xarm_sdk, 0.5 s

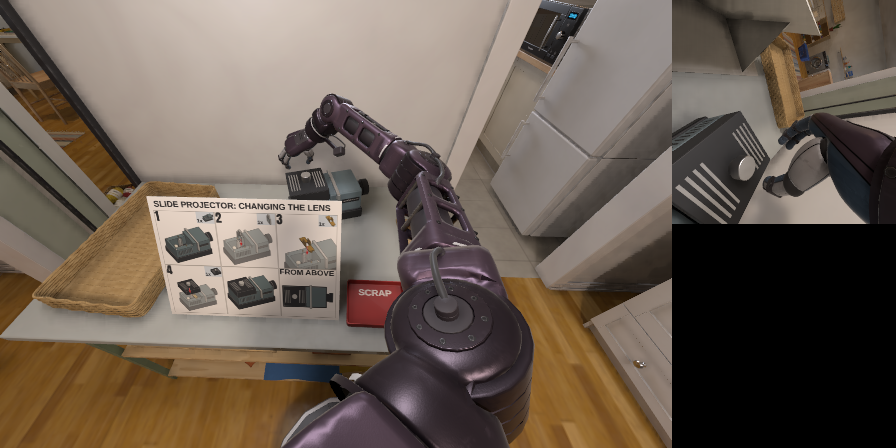R 594 -439 209, 38 -24 -89, 53 85 0, 46, tips 13 11 105, 20 69 105, 5 71 105, -8 34 55, -18 33 50. Base. Head -48 47. Camera 105 -62 610, 45 -50 -74, -74 -67 0
arm.set_servo_cartesian([594.0, -439.5, 209.0, -179.9, 26.7, 148.0])
arm.set_gripper_position(483)
arm.move_thumb(12.7, 11.4, 104.7)
arm.move_index(19.7, 68.7, 105.3)
arm.move_middle(5.2, 70.9, 105.3)
arm.move_ring(-8.2, 33.8, 54.7)
arm.move_little(-17.8, 33.3, 49.6)
base.move(0.0, 0.0, 0.0)
head.move(-47.8, 47.4)

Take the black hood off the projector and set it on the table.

arm.set_servo_cartesian([593.5, -441.5, 206.3, -179.9, 26.7, 147.5])
arm.set_gripper_position(558)
arm.move_thumb(12.8, 6.1, 104.7)
arm.move_index(19.6, 71.6, 105.3)
arm.move_middle(5.2, 71.9, 105.4)
arm.move_ring(-8.3, 33.8, 56.0)
arm.move_little(-17.6, 33.6, 49.9)
base.move(-0.1, 0.1, 0.0)
